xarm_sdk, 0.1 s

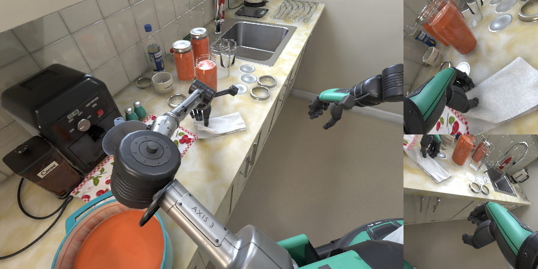R 439 -119 104, -1 0 -100, 99 14 -1, 36, tips 15 21 124, 21 72 125, 4 72 125, -13 73 122, -27 75 109. L 639 212 18, -9 1 -100, -99 4 9, 28, tips 15 -25 125, 21 -68 125, 4 -68 125, -12 -68 122, -28 -70 110. Camera 99 322 576, 64 -11 -76, -25 -97 -7
right.set_servo_cartesian([439.0, -119.4, 104.3, -179.2, 0.0, 98.0])
right.set_gripper_position(318)
right.move_thumb(15.3, 21.4, 124.5)
right.move_index(21.0, 72.3, 125.1)
right.move_middle(3.9, 72.3, 125.3)
right.move_ring(-12.5, 72.8, 121.6)
right.move_little(-27.3, 74.8, 109.5)
left.set_servo_cartesian([639.3, 212.4, 17.7, 174.7, 0.2, -92.4])
left.set_gripper_position(246)
left.move_thumb(15.4, -25.4, 124.5)
left.move_index(21.2, -68.2, 125.1)
left.move_middle(3.8, -68.2, 125.4)
left.move_ring(-12.1, -67.8, 121.9)
left.move_little(-27.7, -70.1, 109.6)

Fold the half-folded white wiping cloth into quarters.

right.set_servo_cartesian([439.1, -119.3, 104.3, -179.3, 0.0, 98.1])
right.set_gripper_position(319)
right.move_index(20.7, 73.0, 124.8)
right.move_middle(3.8, 72.9, 125.4)
right.move_ring(-12.1, 72.7, 121.2)
right.move_little(-27.7, 74.5, 109.3)
left.set_servo_cartesian([638.4, 212.6, 13.6, 174.7, 0.2, -92.4])
left.set_gripper_position(237)
left.move_thumb(14.4, -26.4, 124.5)
left.move_index(21.1, -67.1, 126.1)
left.move_middle(3.7, -68.5, 125.1)
left.move_ring(-12.1, -68.0, 121.9)
left.move_little(-28.3, -69.4, 109.8)
